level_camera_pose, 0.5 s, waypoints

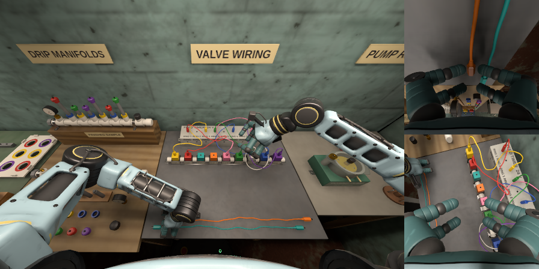R 146 402 306, -56 81 16, 26 0 97, 37, tips 19 -27 111, 19 27 111, -19 27 111, -19 -27 111. L -140 637 102, -44 90 0, -1 0 -100, 16, tips 19 16 109, 19 -16 109, -19 -16 109, -19 16 109. Base. Head 0 49. Camera 649, 0 75 66, 100 0 0
R536601327444581516526500597037t500500500i500500500m500500500r500500500 L465659276456590500499500400016t500500500i500500500m500500500r500500500 B500500500 E500500

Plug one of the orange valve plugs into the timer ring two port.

R536600327444581516526500596038t500500501i500501500m500501499 L465663276456590500500500400016t500501499
